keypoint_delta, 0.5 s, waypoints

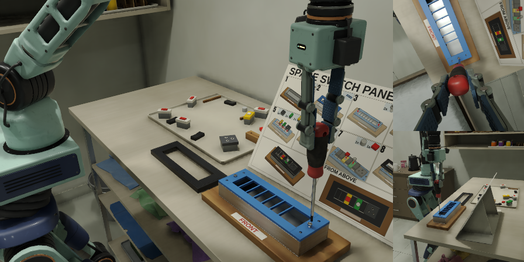R 189 280 548, 0 100 0, 90 0 44, 31. Base. Camera 545, -2 44 90, 100 6 0

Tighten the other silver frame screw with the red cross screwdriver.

R500505500508500504492500497 B500499500
